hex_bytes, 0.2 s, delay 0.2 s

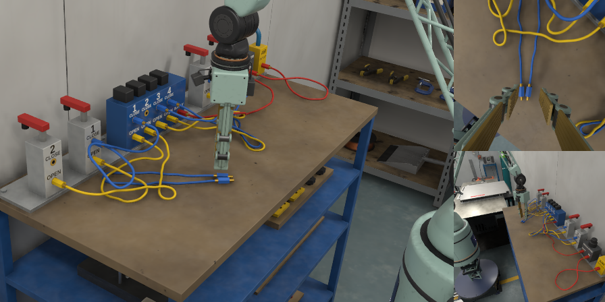R 51 754 1343, 0 100 0, -3 0 100, 50. Base. Camera 823, 4 48 87, 100 -9 0

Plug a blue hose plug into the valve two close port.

8038408A1800800800D50800800800
